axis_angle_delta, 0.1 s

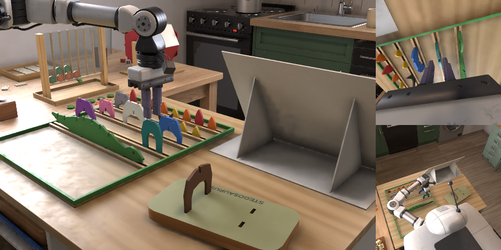R 695 -158 120, 0 0 -100, -100 9 0, 21. Base. Camera -56 -838 487, 74 56 -37, 60 -80 0

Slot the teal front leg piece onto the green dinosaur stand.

position: -0.2 0.1 -1.9; rotation: 0.01 0.09 -1.00 0.2
base: 0.0 0.0 0.0
